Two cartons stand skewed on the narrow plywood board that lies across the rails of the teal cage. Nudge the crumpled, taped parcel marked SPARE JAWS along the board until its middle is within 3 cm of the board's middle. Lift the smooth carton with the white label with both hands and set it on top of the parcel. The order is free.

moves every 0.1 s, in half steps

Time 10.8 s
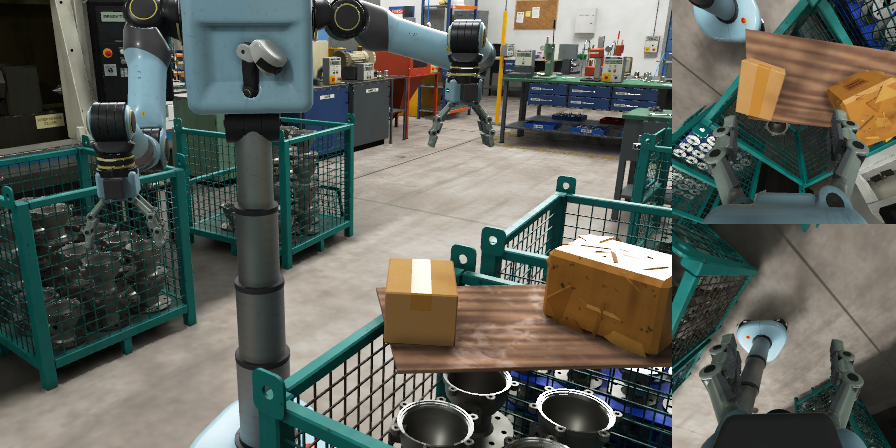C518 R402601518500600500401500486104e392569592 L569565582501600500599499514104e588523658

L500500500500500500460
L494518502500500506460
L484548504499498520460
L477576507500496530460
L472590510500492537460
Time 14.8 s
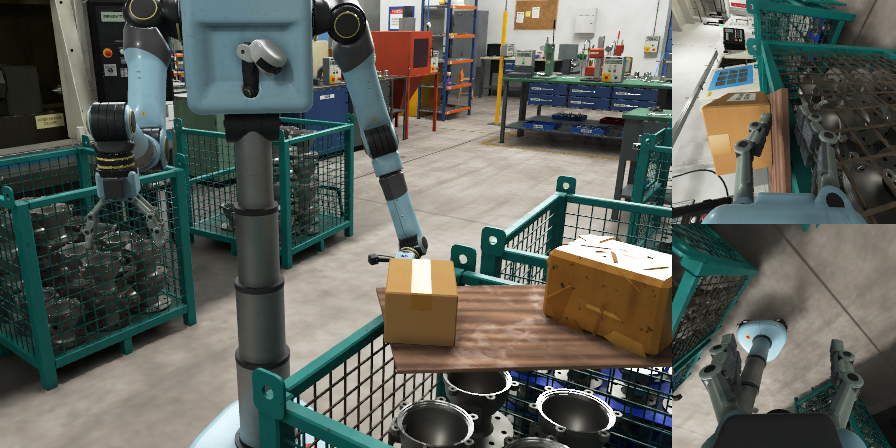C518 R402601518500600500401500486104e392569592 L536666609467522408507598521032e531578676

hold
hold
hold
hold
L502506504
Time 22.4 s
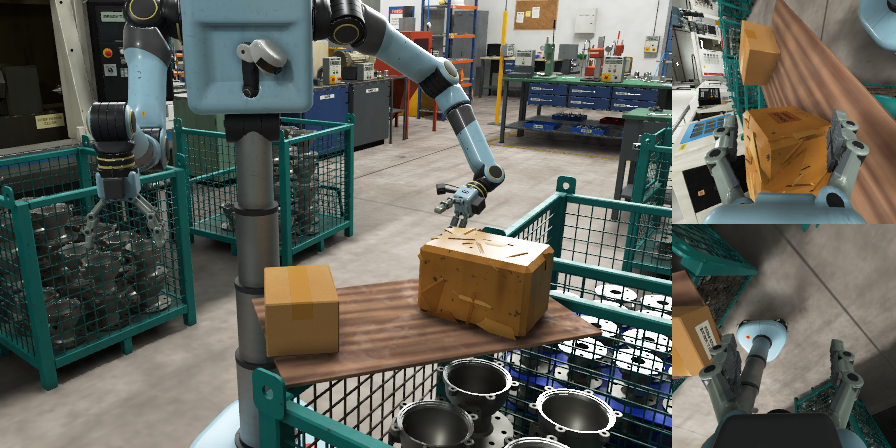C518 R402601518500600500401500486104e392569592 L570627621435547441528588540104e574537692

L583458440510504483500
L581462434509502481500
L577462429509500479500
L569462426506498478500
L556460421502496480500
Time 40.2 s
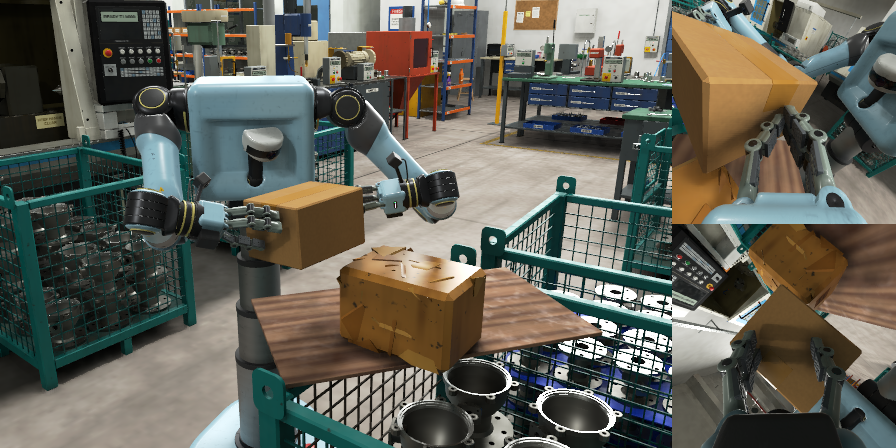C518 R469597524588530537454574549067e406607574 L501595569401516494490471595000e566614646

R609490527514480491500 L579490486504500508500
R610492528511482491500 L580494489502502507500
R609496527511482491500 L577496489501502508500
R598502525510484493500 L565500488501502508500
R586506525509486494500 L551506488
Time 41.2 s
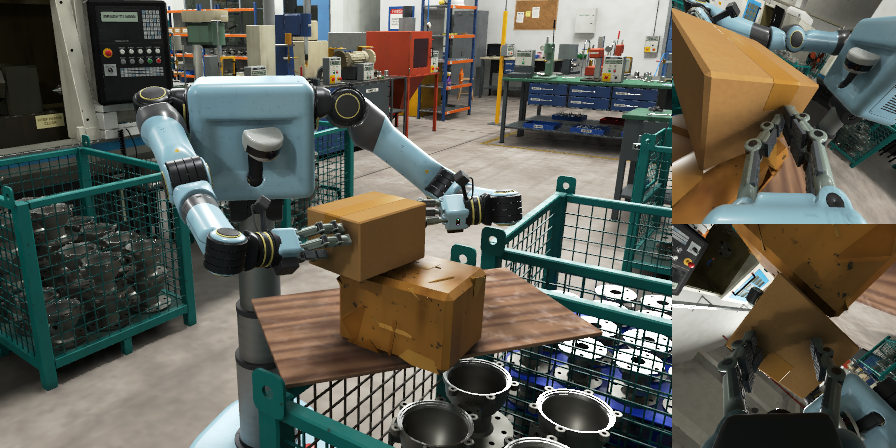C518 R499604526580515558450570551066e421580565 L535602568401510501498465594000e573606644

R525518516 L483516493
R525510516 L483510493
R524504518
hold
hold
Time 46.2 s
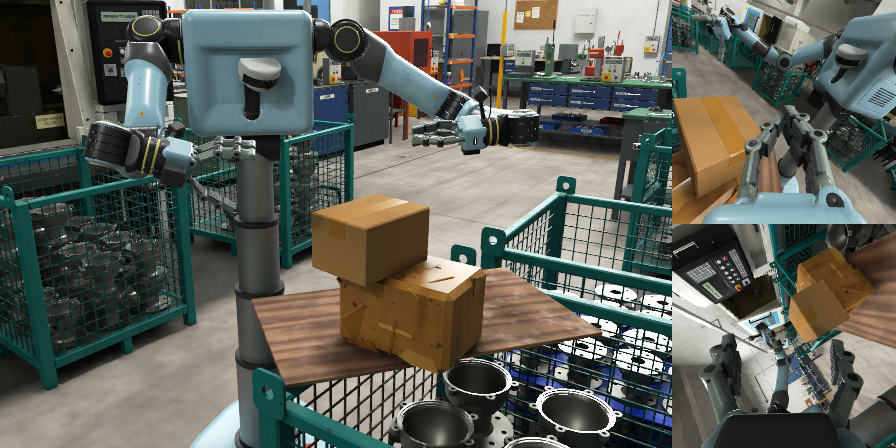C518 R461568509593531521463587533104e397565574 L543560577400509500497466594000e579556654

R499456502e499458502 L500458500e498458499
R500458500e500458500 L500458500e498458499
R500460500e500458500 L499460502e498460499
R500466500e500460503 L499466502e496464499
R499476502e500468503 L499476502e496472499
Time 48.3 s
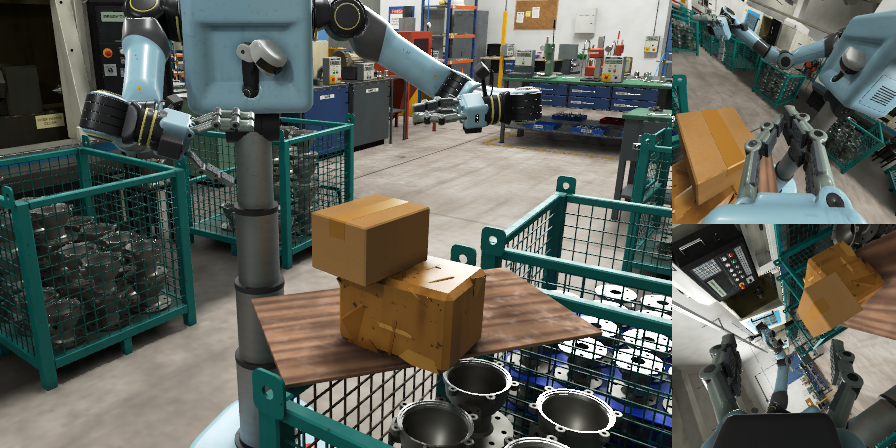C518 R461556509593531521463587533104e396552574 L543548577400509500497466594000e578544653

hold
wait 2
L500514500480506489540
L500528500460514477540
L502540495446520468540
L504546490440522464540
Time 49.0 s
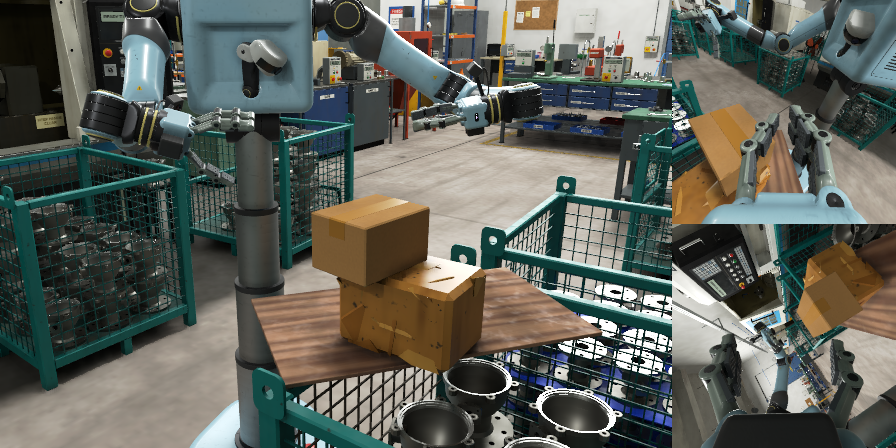C518 R461556509593531521463587533104e396552574 L544553576403523504502489599020e577545650

L508550484437526463540
L513552479436528461540
L519552473436532461540
L523550467436534461540
L527550461436536461527
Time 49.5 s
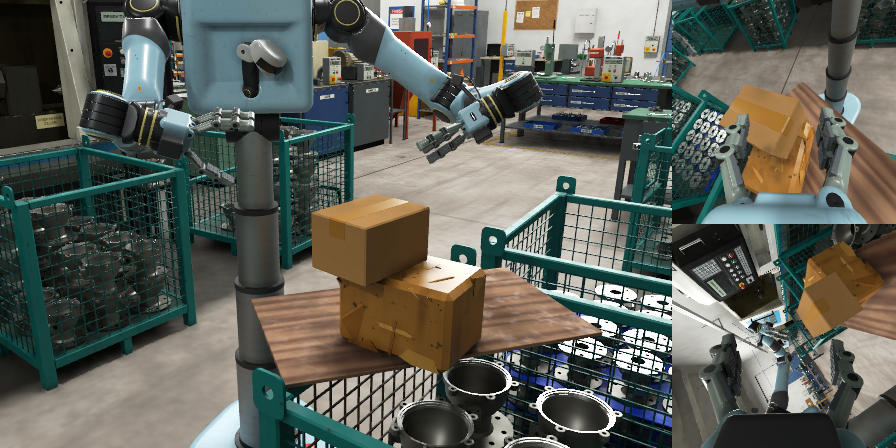C518 R461556509593531521463587533104e396552574 L548567570418557506533539586091e574549642

L529548455436540461500
L534546451439542462500
L537544448443546463500
L538540445447550461500
L539534443450552462500
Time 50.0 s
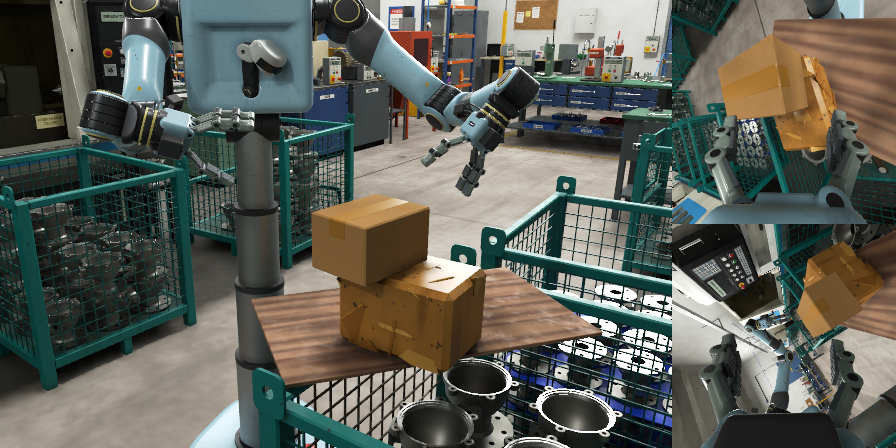C518 R461556509593531521463587533104e396552574 L557579557442581497575555536104e568552633

L540528440454556463500
L542522439459560463500
L539518438463564463500
L534516441468566464500
L525518446475570465500
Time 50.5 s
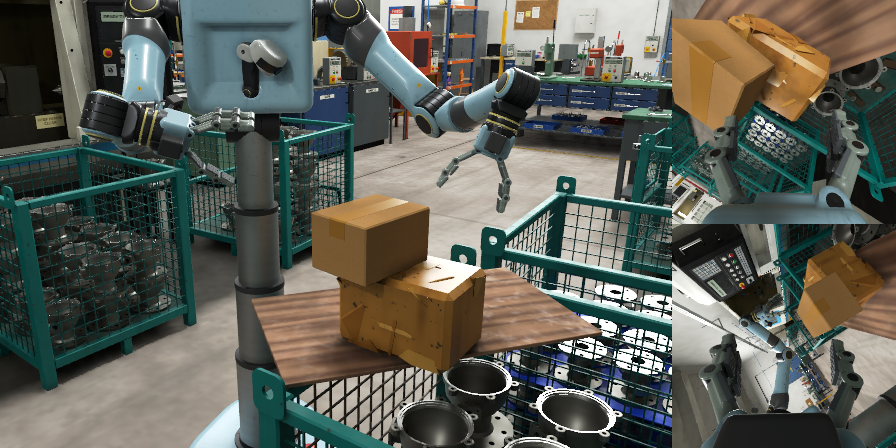C518 R461556509593531521463587533104e396552574 L567585541466594491591530471104e560553619

L518522449482572466500
L505530455488574470500
L495536461493576473500
L483540470498578475500
L475544476502578478500
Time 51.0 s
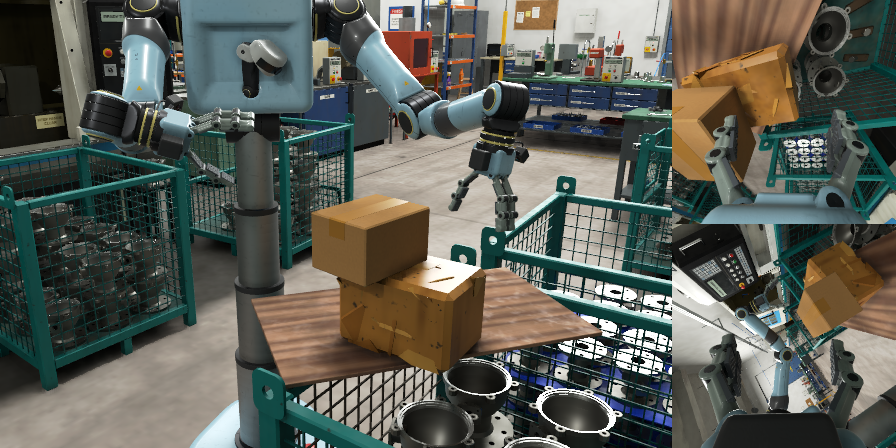C518 R461556509593531521463587533104e396552574 L568593530486599499555507417104e548551604

L466546480505580481500
L459548485508580482500
L452548489510578483500
L448550494515576485500
L445546497516574487500
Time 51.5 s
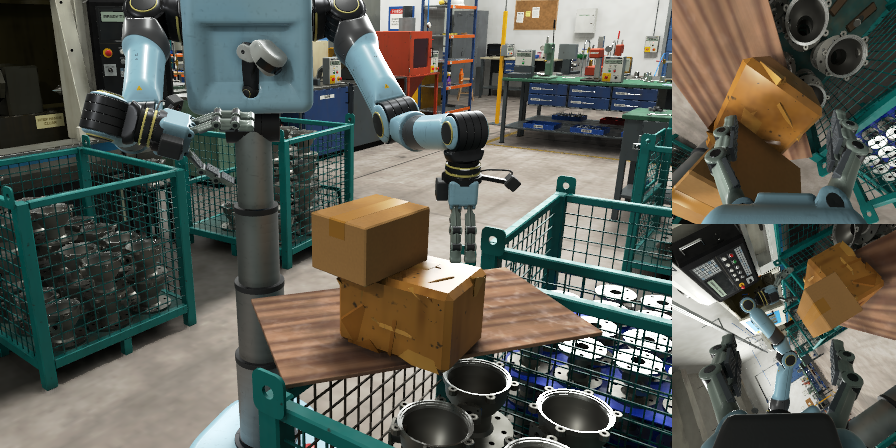C518 R461556509593531521463587533104e396552574 L558605526505599512488512401104e533553596

L447540498517570489500
L452534500516562491500
L459526500515550494500
L474514500507530497500
hold
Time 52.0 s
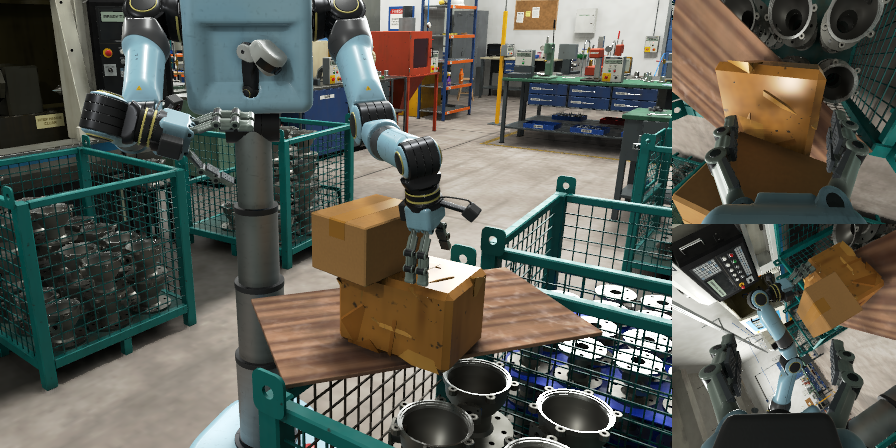C518 R461556509593531521463587533104e396552574 L547613526518596519445526421104e521555593

hold
hold
hold
hold
L499520503
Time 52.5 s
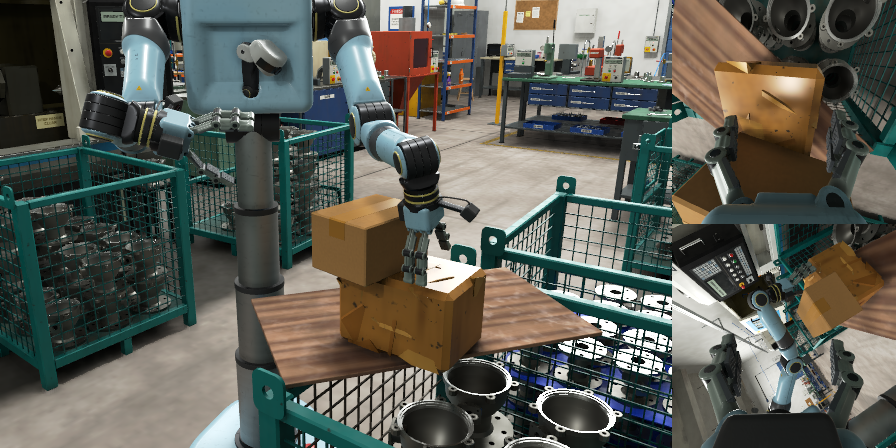C518 R461556509593531521463587533104e396552574 L547613525519596518444526421104e521555594

L497540503
L497550503
L500546504
L505538511
L509526518
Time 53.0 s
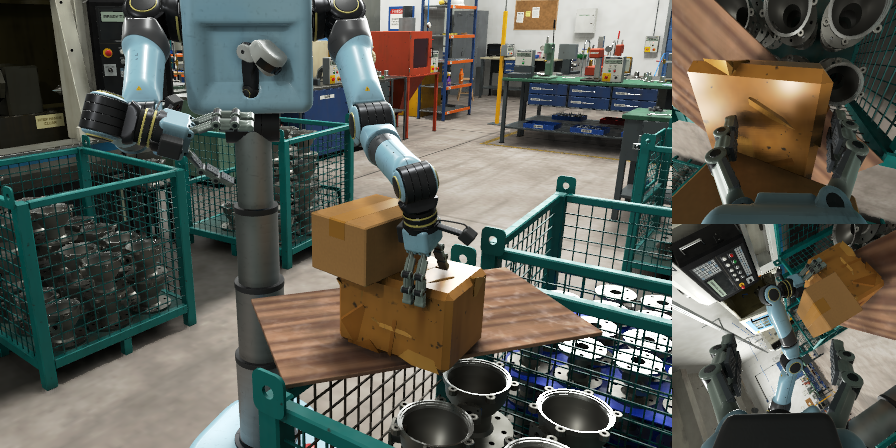C518 R461556509593531521463587533104e396552574 L547624527519596519444526421104e521555593

L511518526
L509516533500500500500
L509518542
L510518556
L512516560
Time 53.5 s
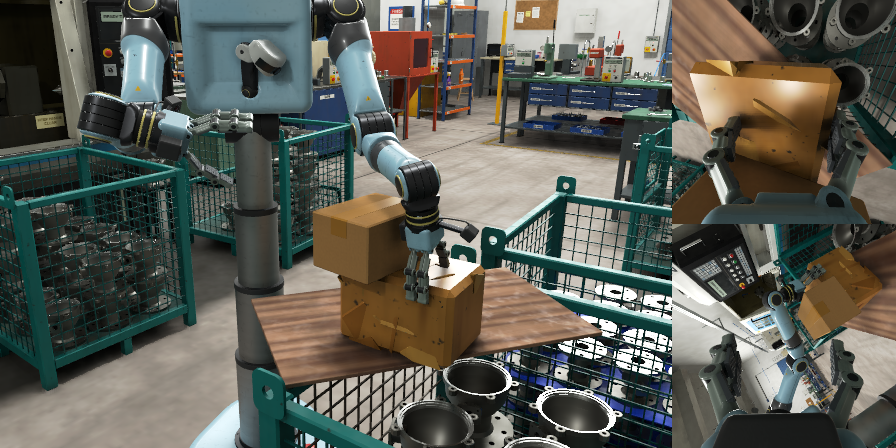C518 R460556508593531521464587533104e396552574 L549625533519596518445526420103e522561600

L512516556
L509516537
L504516520
hold
hold
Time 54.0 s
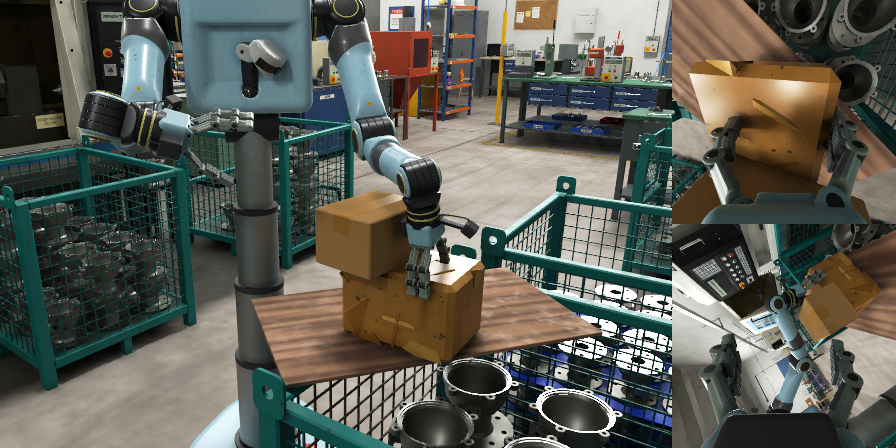C518 R460556509593531521464587533104e396552574 L550625538519596519446526420103e523565605

L508516529503504503500
L512514545505504507500
L516514560506504508500
L519512566506506510500
L520512570506506510500
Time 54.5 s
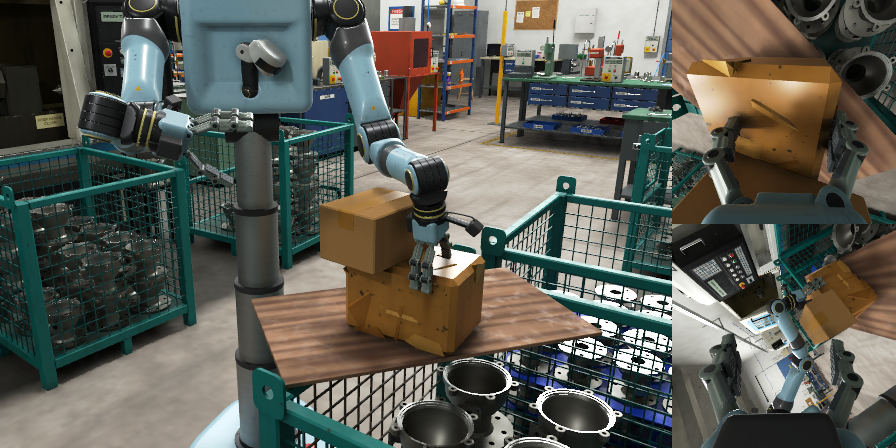C518 R460556509593531521464587533104e396552574 L552625547514596523445527421103e526568611

L519510568507508512500
L518510564505508513500
L518510560505506513500
L516510554505506513500
L514510548503506512500
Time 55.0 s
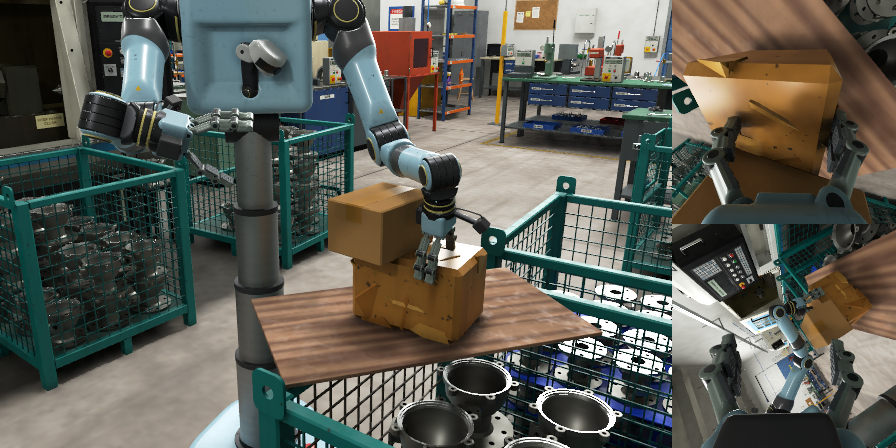C518 R460556509593531521464587533104e396552574 L556625558507596528443527422104e533571620

L508510536
L505510522500506506500
hold
hold
L502500504493506505500
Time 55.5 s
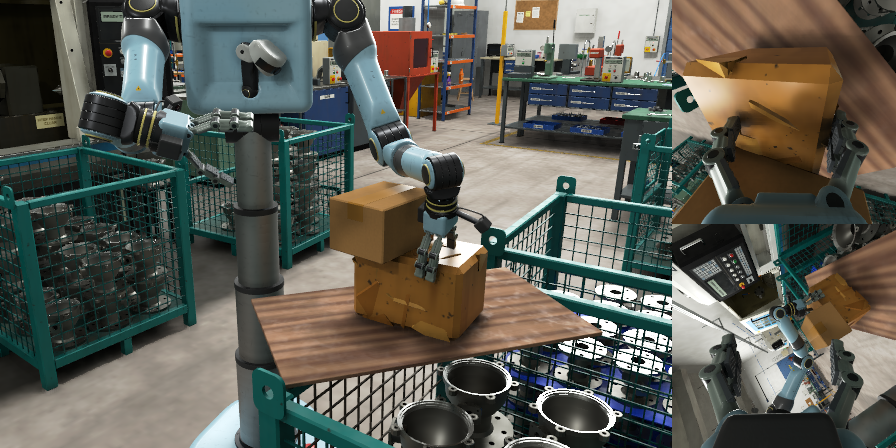C518 R460556509593531521464587533104e396552574 L556625560506595529443528423104e534572622

L502486495487508505500
L506466482481508506500
L508448473474506506500
L507436465470502506500
R500500500 L500430463468502507500
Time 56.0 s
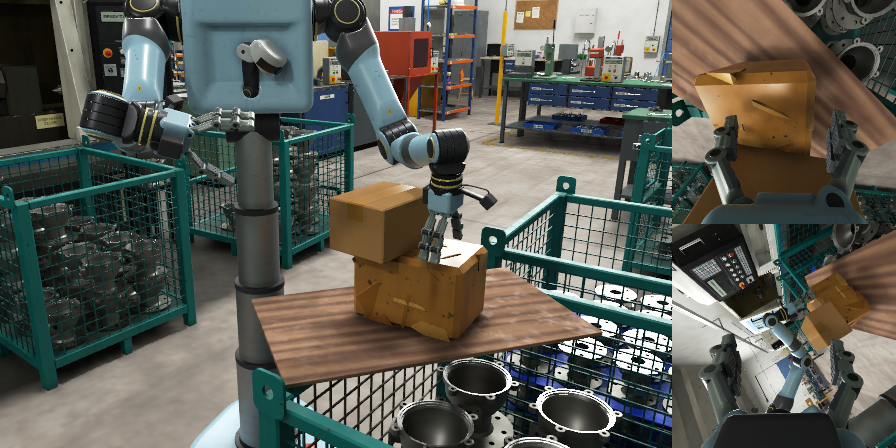C518 R461556509593531521463587533104e396552574 L558614554504599509440510421104e539571626

R498500501 L481426460469502509500
R501498502 L465426463472504510460
L449422465472504511460
L439418467472504511460
L432416472472506511460
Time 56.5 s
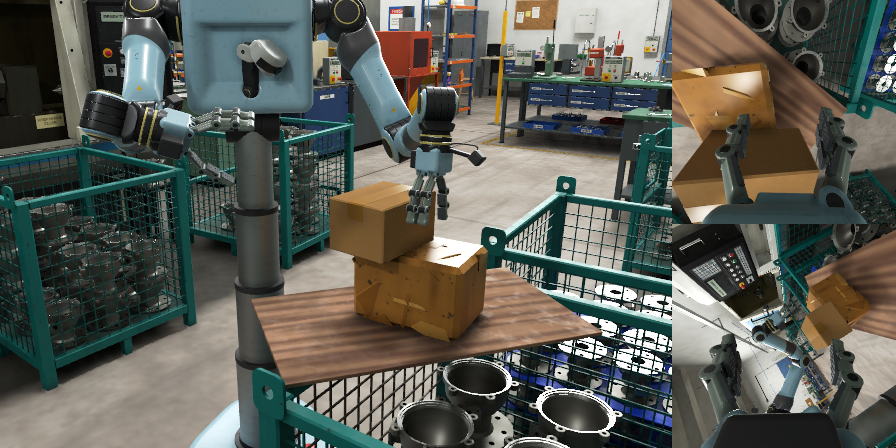C518 R461556509593531521463587533104e396552574 L547594545495598483437484424075e543570627

L426418479470506512500
R498500501 L419426488471506514500
L413434499473508513500
L406444509476510514500
L398456516477510518500
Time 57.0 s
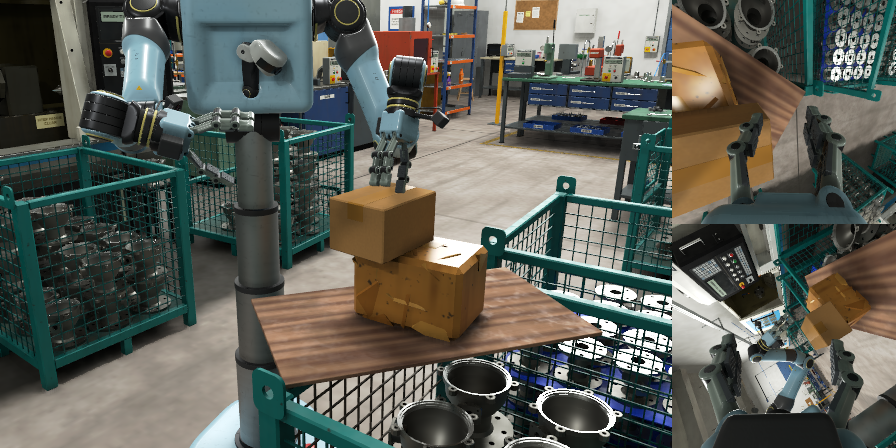C518 R461556509593531521463587533104e396552574 L525576544483590460435460435055e537573629

L394468522481508521500
L392476527481508523500
L394484531485508526500
L395490539485508528500
L398498547488506529500
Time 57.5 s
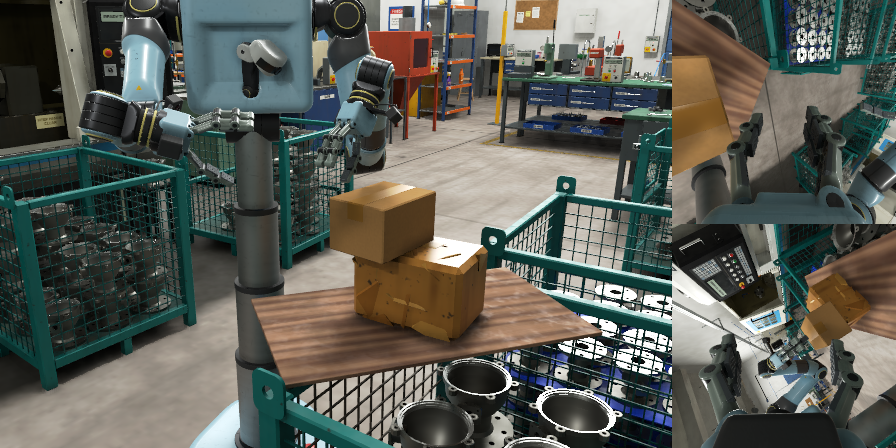C518 R461556509593531521463587533104e396552574 L501572550465579450441440446055e519581638

L406508554490506528500
L418520562491504525500
L431534568494502522500
L451552570496500517500
L473566570496498510500
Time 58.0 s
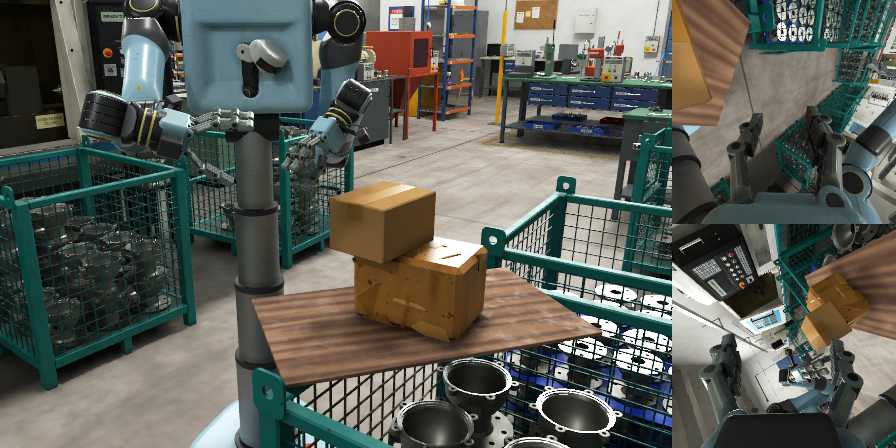C518 R461556509593531521463587533104e396552574 L481579566449567446453425453055e497584664

L495576567494494500500
L514576566490490491500
L533572560485486480500
L551562555480482473500
L563552548478478468500
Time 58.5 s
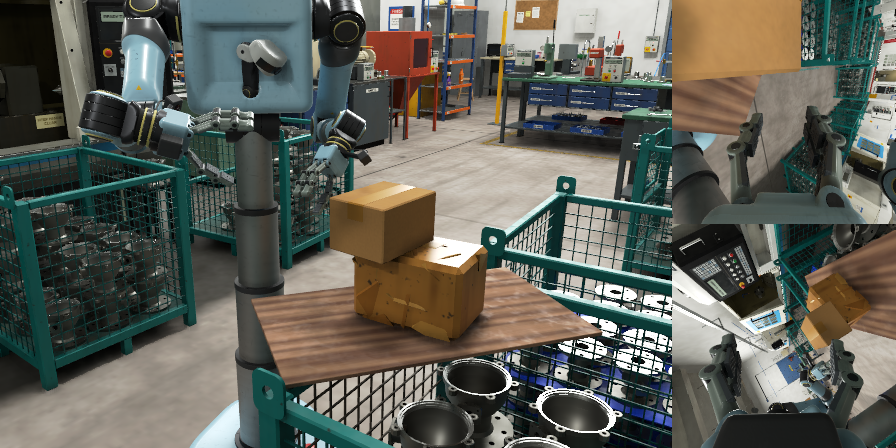C518 R460556509593531521463587533104e396552574 L487599584464564432449426457055e494573698

L570540543477478466500
L567532535481480469500
L557524528486482476500
L535514516491488484500
hold
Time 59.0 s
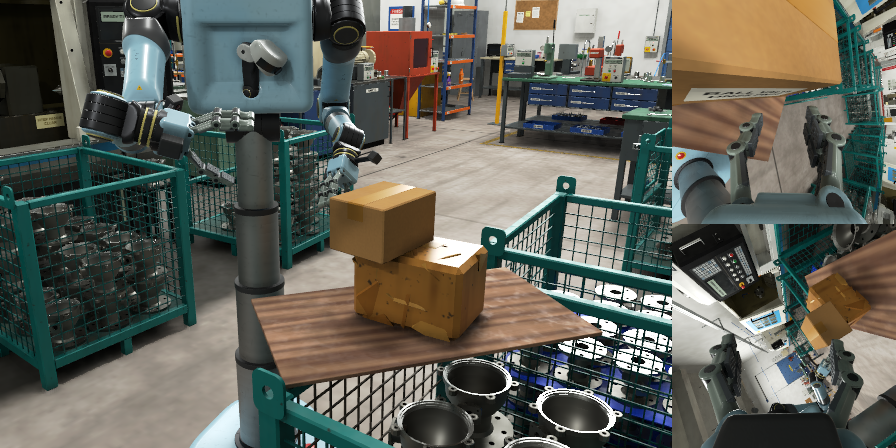C518 R461556509593531521463587533104e396552574 L500605591487559421440431459055e498561715

hold
hold
L512510488
L527518480
L537516478
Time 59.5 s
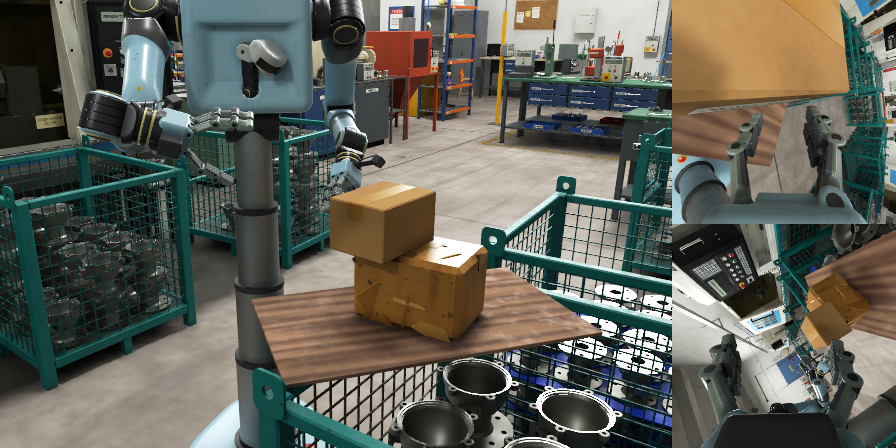C518 R461556509593531521463587533104e396552574 L504608588488559420440432459055e502563713

L538510482
L534502488
L531500491
L521500493
L511500495
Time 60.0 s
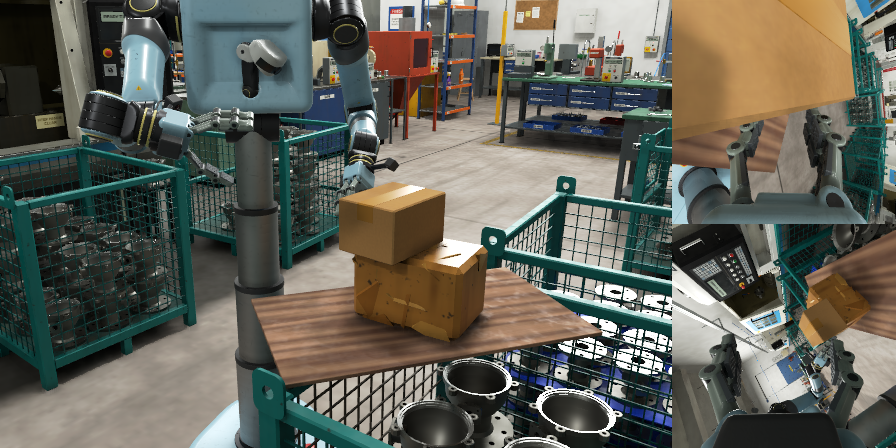C518 R461556509593531521463587533104e396552574 L511609586487559420440432459055e519564711

hold
hold
L514500498
L527500497
R503500501 L535500496
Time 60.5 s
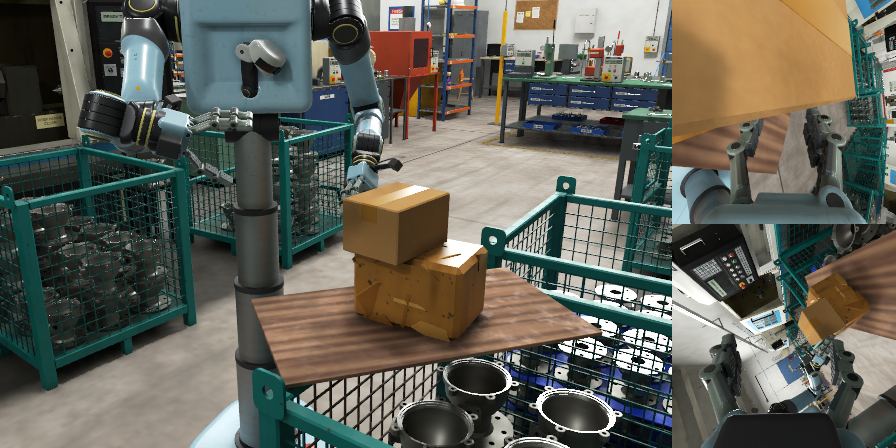C518 R460556509593531521464587533104e396552574 L513609586488559420440432459055e524563710

L537500495
L535500496
L533500497
L530500499503498501500
L527500497
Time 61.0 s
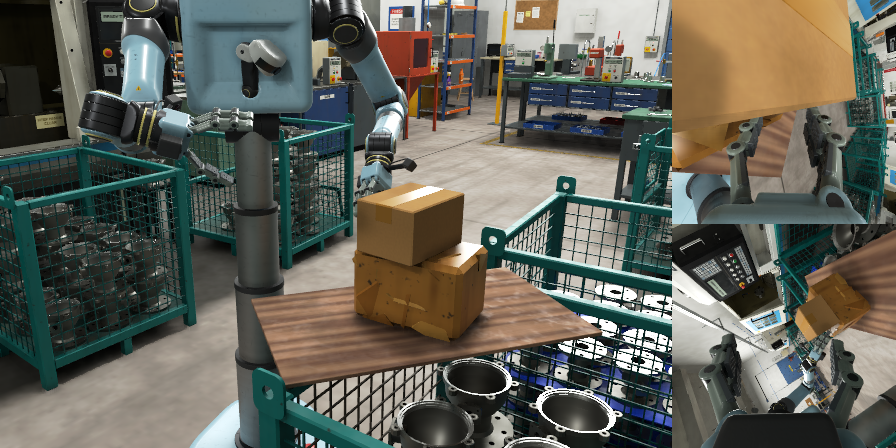C518 R460556509593531521464587533104e396552574 L522609585487560421440432458055e540558708

L518500497
hold
hold
L491494519
L477488540502498504500
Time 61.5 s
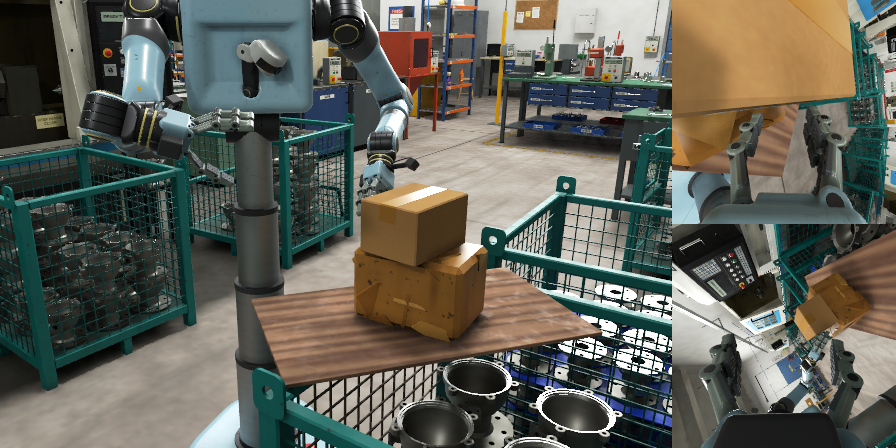C518 R461556509593531521463587533104e396552574 L522608587488560421440432458055e543556708

L463488552504494514500
L454492556506490526500
R498498501 L449502554512484540500
L448514547518480549485
R502500499 L454524541520476554500
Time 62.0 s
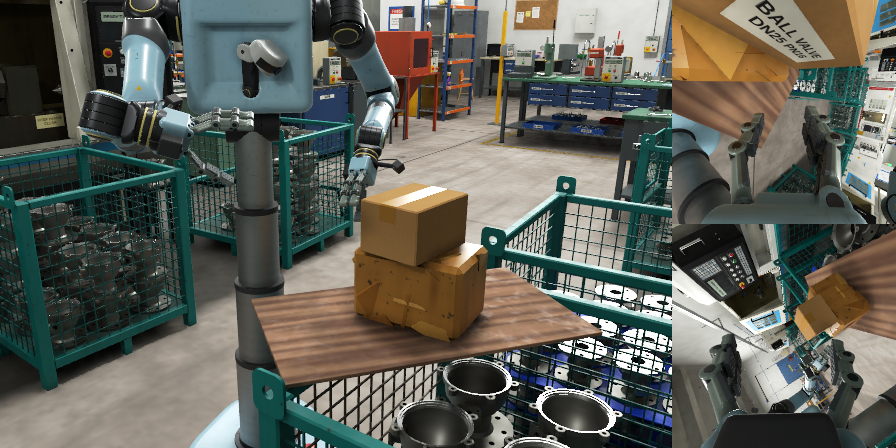C518 R461556509593531521463587533104e396552574 L510609600479562425469423445047e534550719

L460530538524474557500
L464536534524472557500
L467540531526472557500
L471544529525472555500
L472546527527472554500
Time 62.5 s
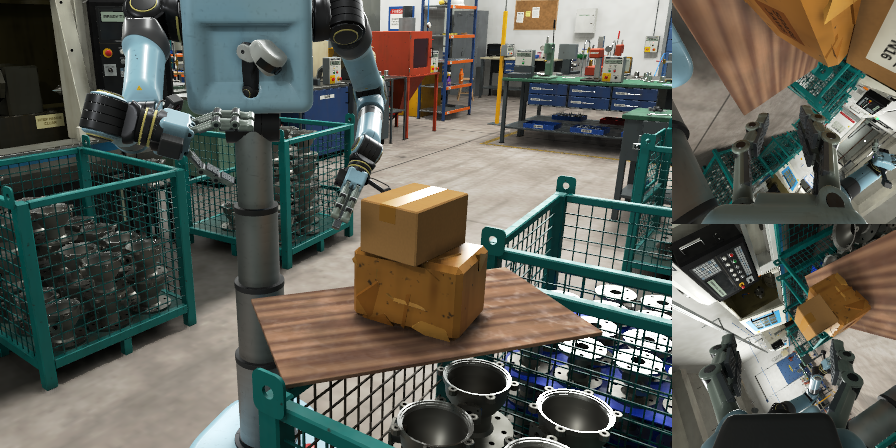C518 R461556509593531521463587533104e396552574 L502618608467564430518432429040e526551722

L473546524527472554500
L474544521527472554500
L476544521527472554500
L478544520527472554500
L481544521526470552500
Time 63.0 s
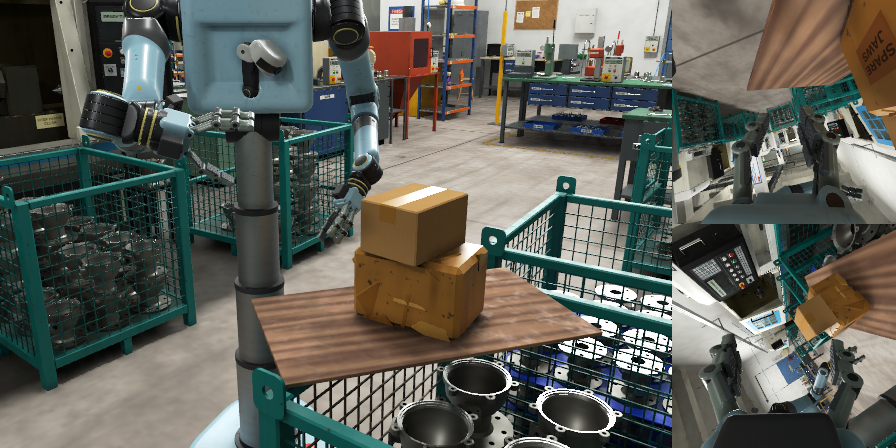C518 R461556509593531521463587533104e396552574 L494631614453559435566474429040e520554720

L481544521528470551500
L481544521528472551500
L480544519526472552500
L482542518526472552500
L482542520526470552500
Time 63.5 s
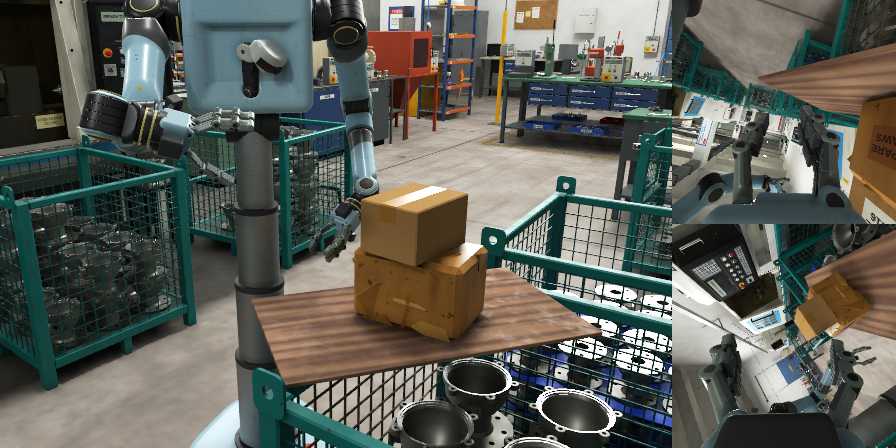C518 R461556509593531521463587533104e396552574 L489642619444550434583525450040e515559717

L484540520526470552500
L485542521526470552500
L488540518526470552500
L491540519525470550500
L491540515525470550500
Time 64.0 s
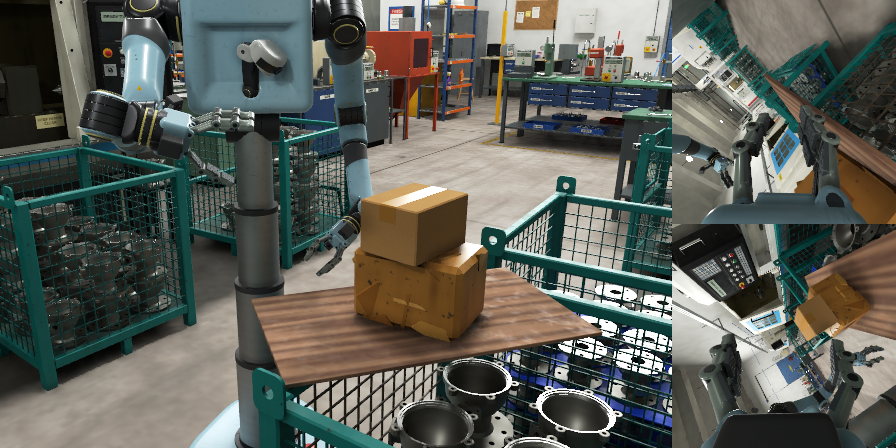C518 R461556509593531521463587533104e396552574 L485653624442538428569571483040e511565711

L492540512523468551500
L497536503521466552500
L502532495519466551500
L507528480515468548500
L510524468512468545500
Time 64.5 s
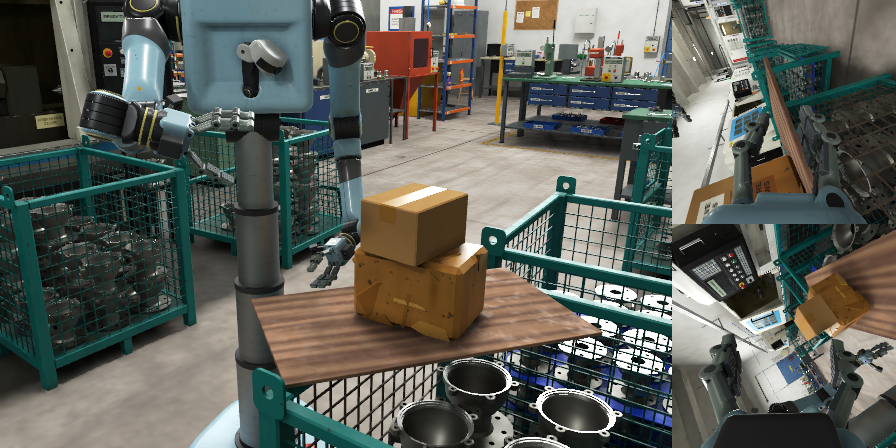C518 R461556509593531521463587533104e396552574 L485661622451526417530595512040e507572701

L515516457508472540500
L515510459505476533500
L510506472503486518500
hold
L500500500500500500500
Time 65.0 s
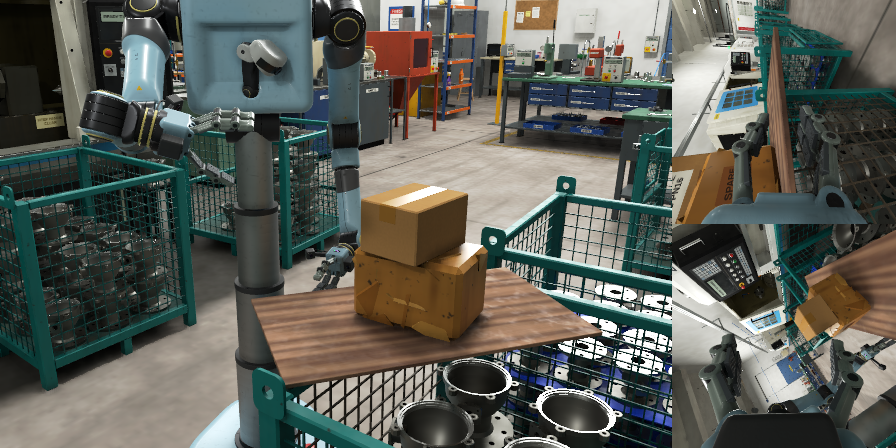C518 R461556509593531521463587533104e396552574 L488663615458519411509598517040e506577692

hold
hold
L482502482
L461502464500502500500
L448502452
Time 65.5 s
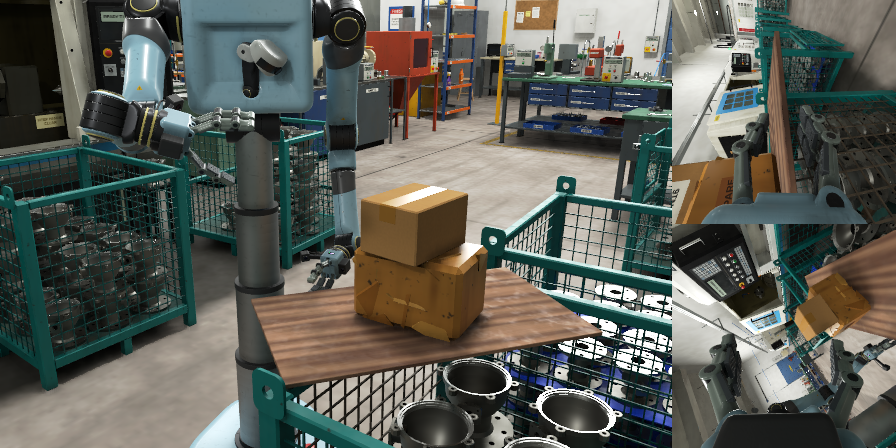C518 R461556509593531521463587533104e396552574 L483663610458519411509598517040e503578690

L445504451500502500500
L444506449500504500500
L444504454502506499500
L443502463502506499500
L447502472500508500500
